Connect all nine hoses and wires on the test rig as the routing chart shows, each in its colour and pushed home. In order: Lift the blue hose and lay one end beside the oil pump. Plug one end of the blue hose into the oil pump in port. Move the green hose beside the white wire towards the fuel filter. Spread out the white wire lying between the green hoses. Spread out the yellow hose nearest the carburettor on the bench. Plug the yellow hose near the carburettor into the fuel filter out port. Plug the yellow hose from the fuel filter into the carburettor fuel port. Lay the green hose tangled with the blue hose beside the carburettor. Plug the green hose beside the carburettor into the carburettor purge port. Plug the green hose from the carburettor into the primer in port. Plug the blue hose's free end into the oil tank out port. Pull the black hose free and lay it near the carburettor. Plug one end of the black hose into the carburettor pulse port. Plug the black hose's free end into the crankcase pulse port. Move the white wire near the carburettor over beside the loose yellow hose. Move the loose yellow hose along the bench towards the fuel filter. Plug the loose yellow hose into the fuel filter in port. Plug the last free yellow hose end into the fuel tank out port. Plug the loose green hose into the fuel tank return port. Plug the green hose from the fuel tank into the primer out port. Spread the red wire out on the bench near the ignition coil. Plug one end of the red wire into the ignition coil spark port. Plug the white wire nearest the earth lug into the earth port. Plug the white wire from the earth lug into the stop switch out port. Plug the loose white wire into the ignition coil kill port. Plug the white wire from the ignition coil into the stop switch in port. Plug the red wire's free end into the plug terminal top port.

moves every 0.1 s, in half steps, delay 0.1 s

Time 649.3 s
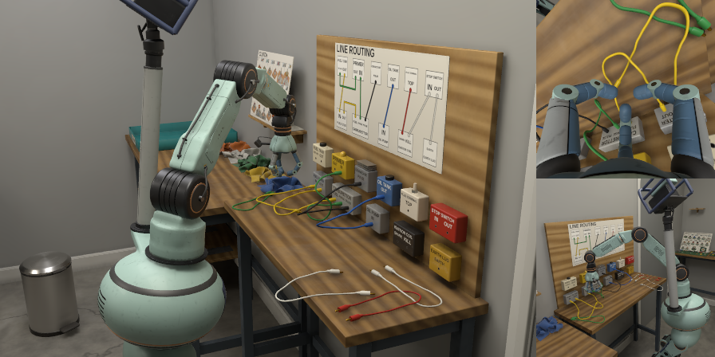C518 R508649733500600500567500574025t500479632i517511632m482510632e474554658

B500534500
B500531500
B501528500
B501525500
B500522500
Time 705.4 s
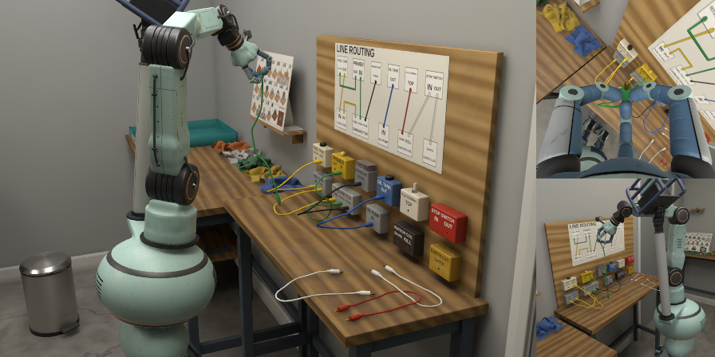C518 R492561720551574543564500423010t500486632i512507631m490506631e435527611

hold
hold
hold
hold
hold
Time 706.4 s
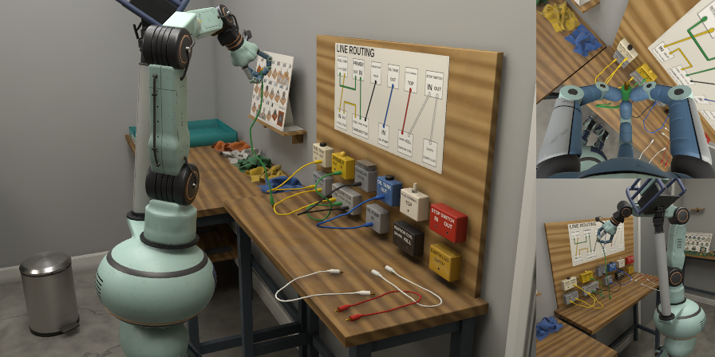C518 R492561720551574543564500423011t500486632i512507631m490506631e435527611

hold
hold
hold
Ri496495497
hold
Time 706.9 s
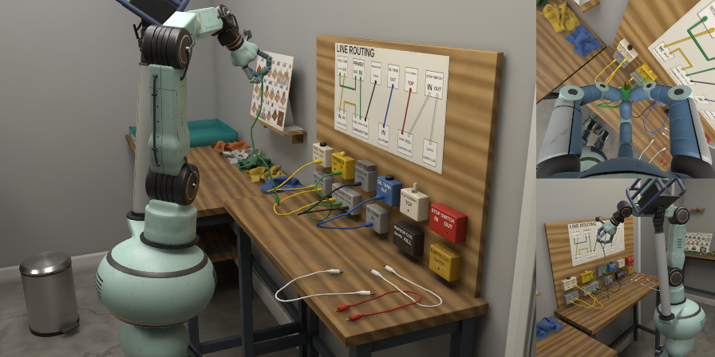C518 R492561720551574543564500423011t500486632i512507631m490506631e435527611

hold
hold
hold
hold
hold
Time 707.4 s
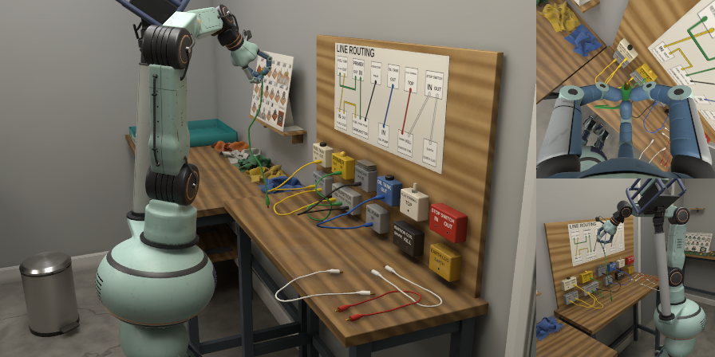C518 R492561720551574543564500423011t500486632i513507631m490506630e435527611

hold
hold
hold
hold
hold
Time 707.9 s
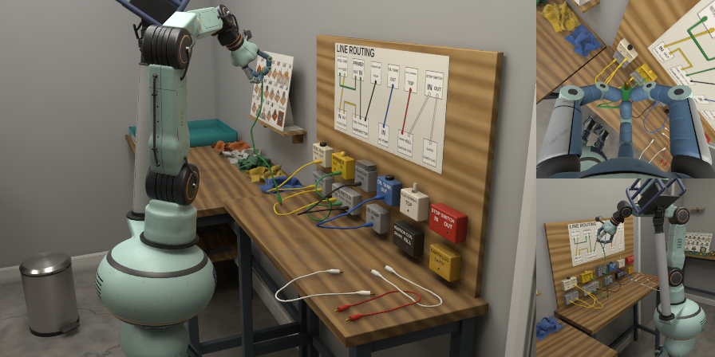C518 R492561720551574543564500423011t500486632i513507631m490506630e435527611

hold
hold
hold
hold
hold
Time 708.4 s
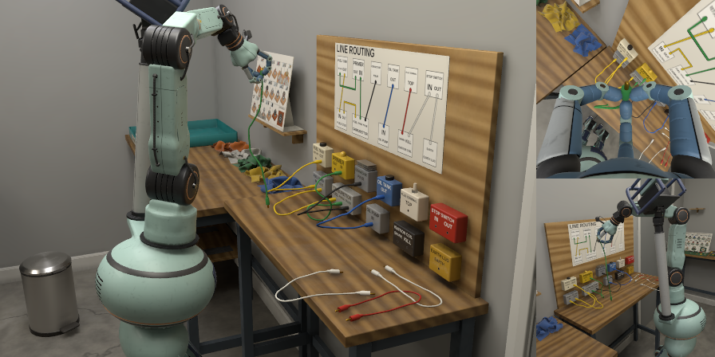C518 R492561720551574543564500423011t500486632i513507631m490506630e435527611

hold
Rt500505496m502500499
hold
hold
hold
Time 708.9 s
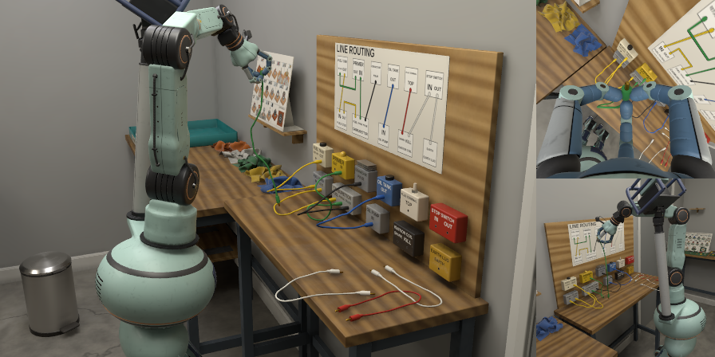C518 R492561720551574543564500423011t500487631i513507631m490507631e435527611

hold
hold
hold
hold
hold
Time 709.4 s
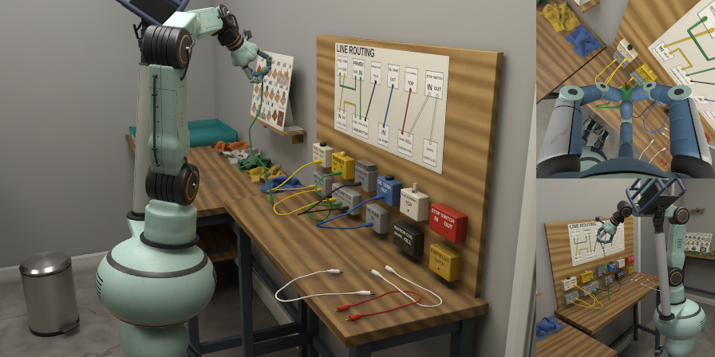C518 R492561720551574543564500423011t500487631i513507632m490507631e435527611

hold
hold
hold
hold
hold
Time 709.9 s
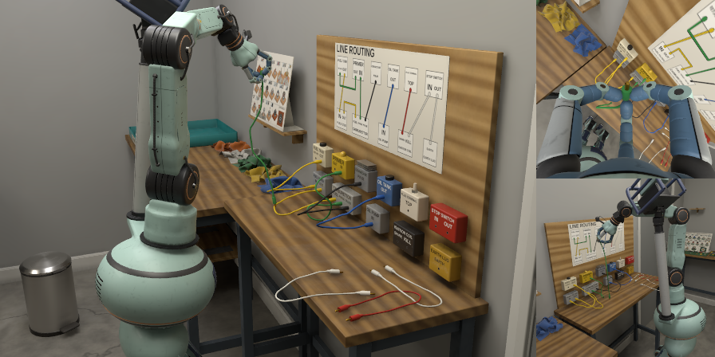C518 R492561720551574543564500423011t500487631i513507632m490507631e435527611

hold
hold
Ri495495496m501499499
hold
hold
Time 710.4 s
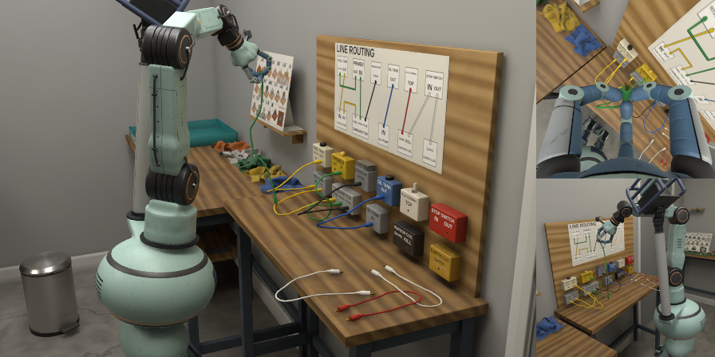C518 R492561720551574543564500423010t500487631i513507632m490507631e435527611

hold
hold
hold
hold
hold
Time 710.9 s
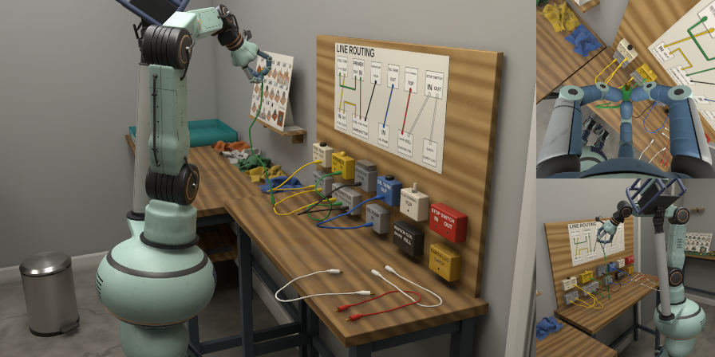C518 R492561720551574543564500423011t500487631i512507631m490507631e435527611

hold
hold
hold
R497504489
R492510473
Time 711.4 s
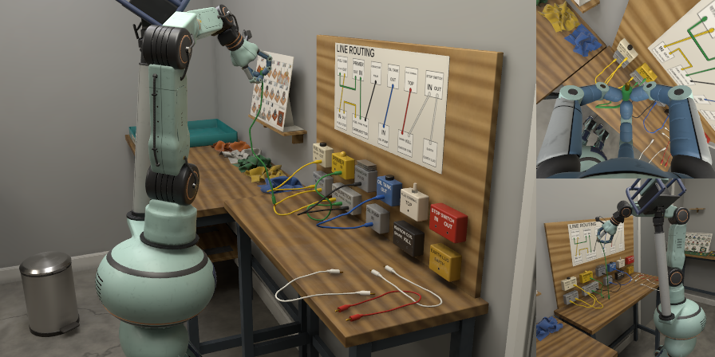C518 R492561720551574543564500423011t500487631i512507631m490507631e435527611

R489514462
R486518455
R488520456
R489522458
R490524465500500502500i494495496m501499500
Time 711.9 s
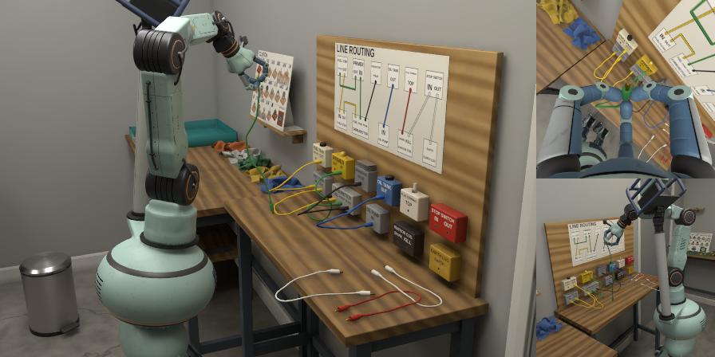C518 R489565709551574543564500423011t500487631i512507631m490507631e432529600

R491526469497500503500
R493530480
R496536491495500505500m501499499
R497540505492502508500
R497546520491504512500
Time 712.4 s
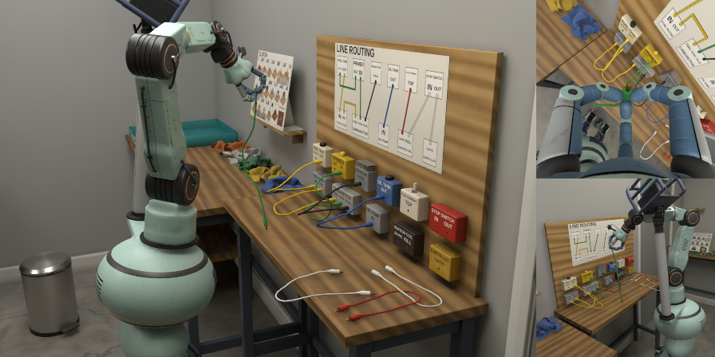C518 R487574703549577541564500423010t500487631i511508631m490507631e429531595

R496550532488504518500
R495550540485502519500
R494552544483504521500
R493556548482504522500
R493558548484504523500
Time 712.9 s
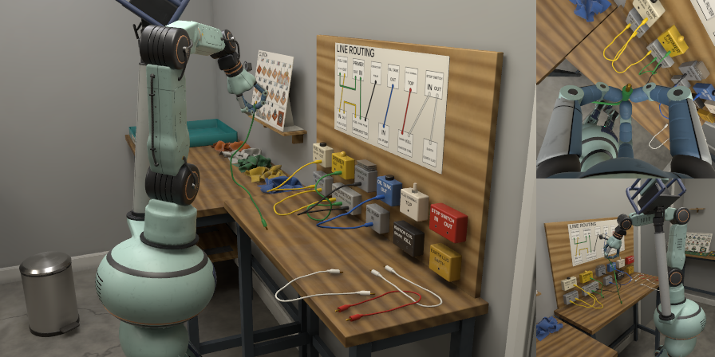C518 R485588712536589528561500421010t500487631i511508631m489506631e434527610

R495558548484504523500
R497558549485506521500
R496560550485506519500
R497562549488506518500
R499564547490508516500i496493496m502500498
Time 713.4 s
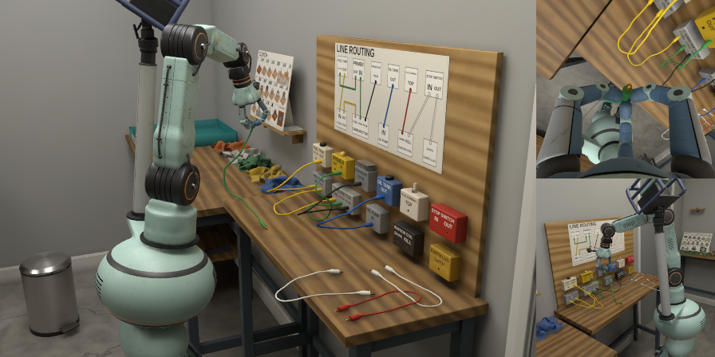C518 R483605726519597513557500418010t500487631i511508631m489506631e443527635

R499564547493510513500
R499564545495510511500
R499564547496508509500
R499564547496510507500m503498498
R500564549496510507500
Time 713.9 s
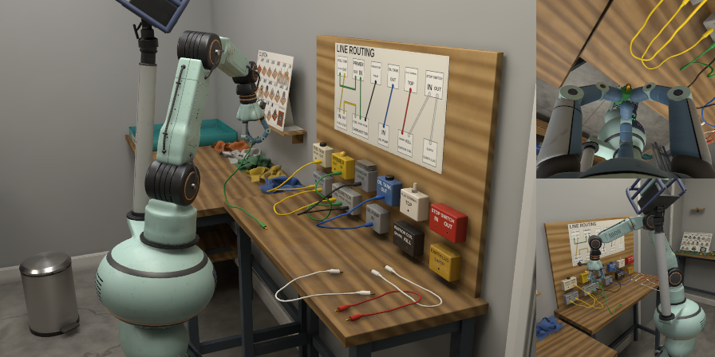C518 R483622738508600505550500413010t500487631i511508631m490507631e450533655

R502564550498510508500t500506496i495493495
R505566548498512508500i495492495m504498498
R508566545498514508500t500507495i494492494m505497497
R511566542498516508500
R515566541498518510500
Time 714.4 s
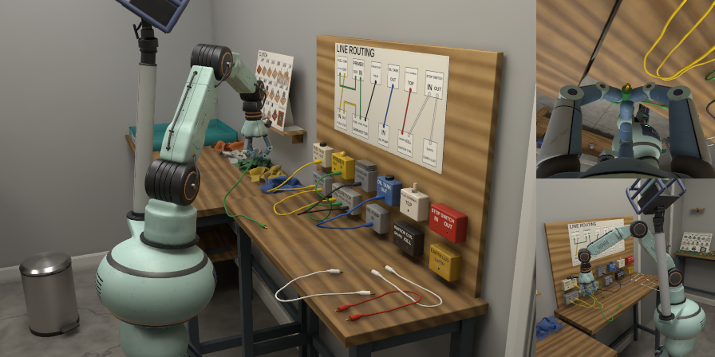C518 R484639750502600501541500409010t500486631i512508631m490507631e456543673

R520564538498520510500t500506496m503498498
R525562535498522510500i495493495m502499498
R527558531498522510500t500505497i496494496m501499499
R530554530500524508500
R533552526500524508500
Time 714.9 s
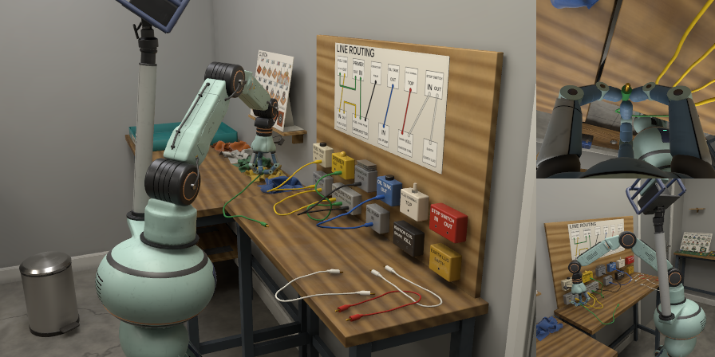C518 R490657761491600498520500402010t500486631i512507631m490507631e464558688

R535550525500522508500i496493496
R537546525501520506500t500506496i495493495m502499499
R538542523501520504500
R538536522501518504500m503498499
R538534520501516502500m503498498
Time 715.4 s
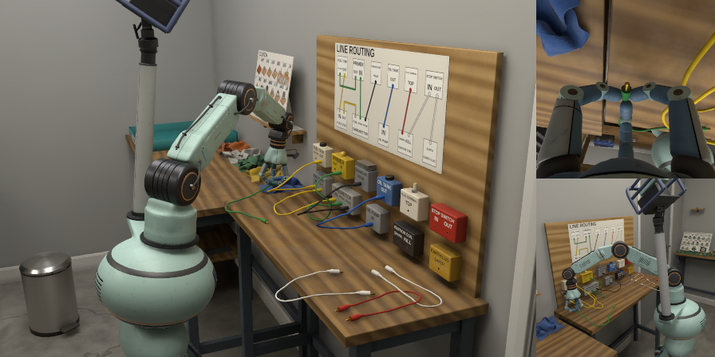C518 R498669767485599500502500400010t500486631i512507631m490507631e472573695

R533532516501514502500i494492495
R528532513501512502500
R519528509t500505497i496494496m500499500
R510524502500504500500t500505496
hold
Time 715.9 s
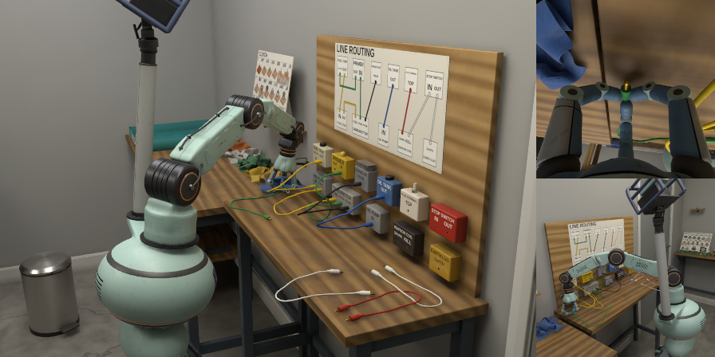C518 R507678771482598502490500400010t500486632i512507632m491506631e477585699

R500504500500500498500
hold
hold
Rt500504497i497495497
Rt500501499i499498499
Rt500499500i501501500m499501500
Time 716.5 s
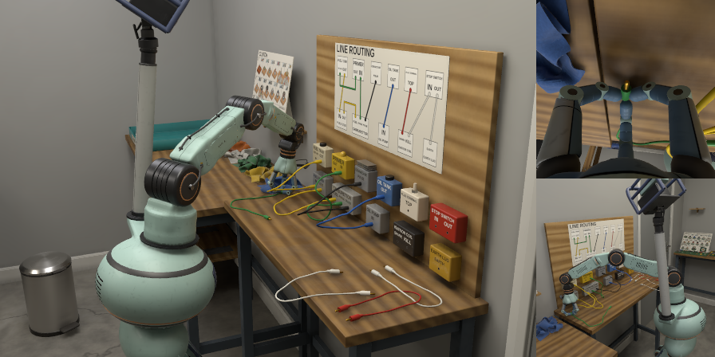C518 R507679771483599502489500401010t500486631i512507632m491506631e477586699

Rt500497500i503502500m497502500
Rt500495500i505503500m495503500
Rt500491500i508505500m491505501
Rt500493501i506504501m491504502
Ri504502501
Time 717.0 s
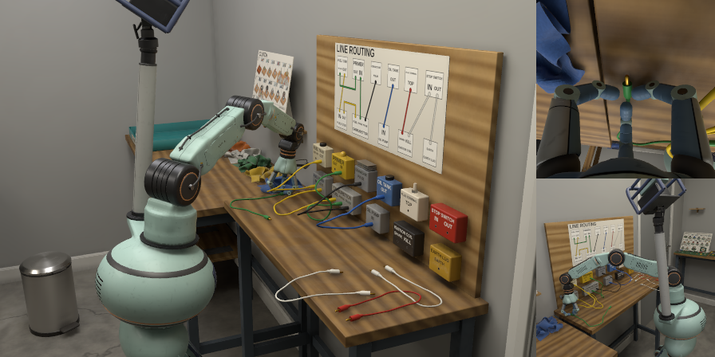C518 R507679771483599502490500401021t500481632i517510632m486509631e477586699

hold
Ri501500500
R500498500
R500488500
R500474498
